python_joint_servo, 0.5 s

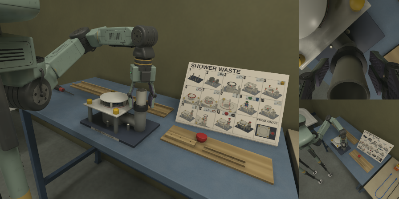R joints -23 112 71 119 62 94 -150, 502 -261 983, 0 0 -100, 75 -67 0, 68. Torso joints 619. Base. Camera -26 -599 1252, 81 46 -37, 52 -85 7
arm.servo_j([-0.395, 1.959, 1.241, 2.082, 1.075, 1.648, -2.615])
arm.gripper.move(0.068)
torso.move(0.619)
base.move(0.000, 0.000, 0.000)

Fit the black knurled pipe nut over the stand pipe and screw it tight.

arm.servo_j([-0.391, 1.960, 1.244, 2.079, 1.075, 1.648, -2.616])
arm.gripper.move(0.047)
